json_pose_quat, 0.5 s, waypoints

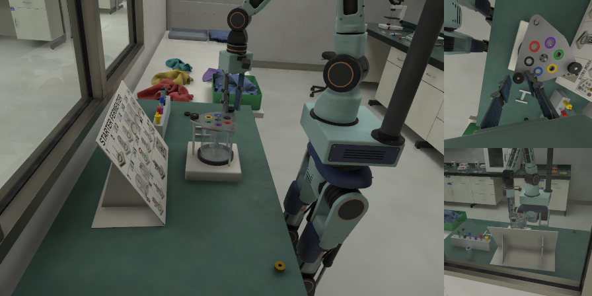R 347 -112 209, 0 0 -100, 84 54 0, 38. Base. Camera 451 933 642, -7 -86 -50, -100 4 8
{"arm": {"position": [0.347, -0.112, 0.209], "rotation": [0.002, -0.481, -0.877, -0.001], "gripper": 0.038}, "base": [0.000, 0.000, 0.000]}

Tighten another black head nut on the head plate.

{"arm": {"position": [0.348, -0.113, 0.210], "rotation": [0.000, -0.511, -0.859, 0.000], "gripper": 0.000}}
